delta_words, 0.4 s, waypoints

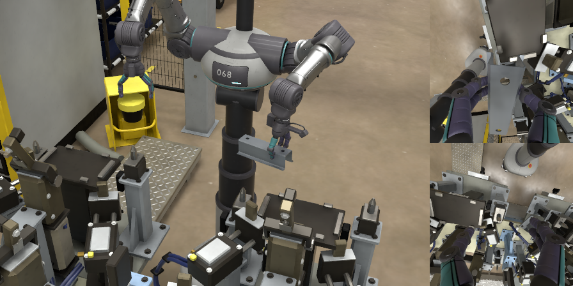R -209 745 1296, 2 100 -7, 100 -2 -1, 70, tips 0 -41 96, 8 40 97, -8 40 97. L 163 804 1115, -4 100 5, -60 1 -80, 28, tips 0 22 95, 8 -17 96, -8 -17 96. Camera 1931, 0 57 82, 100 -1 0

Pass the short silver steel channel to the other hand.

R right 116 up 4 near 11 tipnear 5 ccw 23 tipright 1 close 1t500500500i500501500m500501500 L left 120 up 1 away 65 tipaway 4 cw 16 tipleft 4 close 15t500463475i500532481m500532481
